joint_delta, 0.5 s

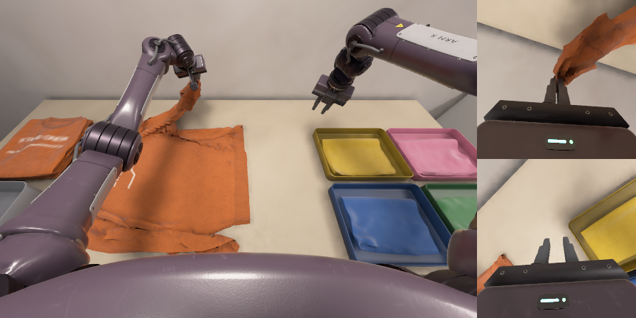R joints 109 39 -115 68 -70 11 -30, 656 -310 163, 26 0 -96, -48 -87 -13, 26. L joints 70 10 -27 41 -39 -56 -113, 828 177 193, 66 -1 -75, -15 98 -14, 3. Torso joints 686. Base. Head 0 55. Camera 127 0 588, 57 0 -82, 0 -100 0

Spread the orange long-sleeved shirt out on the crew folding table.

L522443434341638629444497 B500500500
